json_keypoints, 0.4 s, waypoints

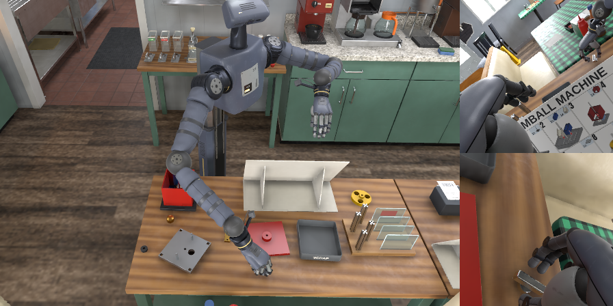R 551 -501 807, 0 0 -100, 99 13 0, 35, tips 15 22 125, 23 72 125, 6 72 125, -10 40 66, -21 39 60. L 454 4 1119, 11 -24 -96, -55 79 -26, 96, tips 15 12 123, 21 -106 124, 4 -106 125, -13 -107 122, -28 -104 102. Base. Camera 912 -1143 2000, -47 60 -65, 78 63 1
{"right": {"points": [551.1, -500.5, 927.3, 524.0, -504.1, 807.3, 578.4, -497.0, 807.4], "thumb": [15.1, 21.9, 124.7], "index": [23.4, 71.6, 125.2], "middle": [6.0, 71.8, 125.4], "ring": [-10.0, 40.1, 66.1], "little": [-21.3, 39.0, 59.9]}, "left": {"points": [441.5, 33.5, 1234.7, 422.3, 50.2, 1103.9, 486.5, -41.5, 1134.1], "thumb": [15.1, 12.0, 123.1], "index": [21.1, -105.7, 124.2], "middle": [4.0, -106.2, 125.3], "ring": [-12.5, -106.9, 121.5], "little": [-28.1, -104.4, 102.2]}, "base": [0.0, 0.0, 0.000]}

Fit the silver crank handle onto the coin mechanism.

{"right": {"points": [551.3, -500.4, 924.1, 524.3, -504.1, 804.1, 578.7, -497.0, 804.2], "thumb": [15.2, 21.6, 124.7], "index": [23.4, 71.8, 126.0], "middle": [6.0, 71.9, 125.5], "ring": [-10.0, 40.1, 66.2], "little": [-21.1, 39.0, 60.0]}, "left": {"points": [441.5, 33.5, 1234.7, 422.3, 50.3, 1103.9, 486.4, -41.5, 1134.1]}, "base": [0.2, 0.0, 0.001]}
